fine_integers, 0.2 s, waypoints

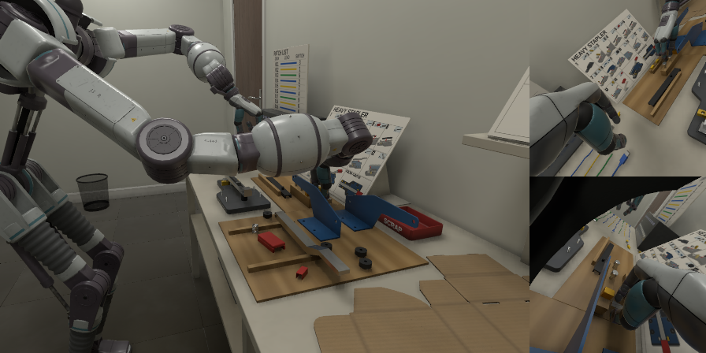R 834 -235 28, 0 7 -100, -7 100 7, 8, tips 21 37 153, 23 78 155, 9 55 93. L 659 139 145, 0 0 -100, -97 26 0, 13, tips 21 -34 153, 23 -81 155, 9 -54 93. Camera 534 -1143 385, 14 95 -30, 99 -14 0
83368,-23495,2816,1073,-31367,-1130,842,2114,3730,15303,2343,7764,15512,880,5461,9286,65894,13892,14493,-19154,24884,42,1298,2126,-3435,15319,2333,-8118,15465,863,-5428,9271

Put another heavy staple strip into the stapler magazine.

83370,-23464,2723,1078,-31367,-1162,147,2115,4172,15292,2397,7160,15510,879,5460,9295,65904,13880,14495,-19155,24885,42,1326,2130,-3431,15307,2324,-8103,15465,860,-5448,9275
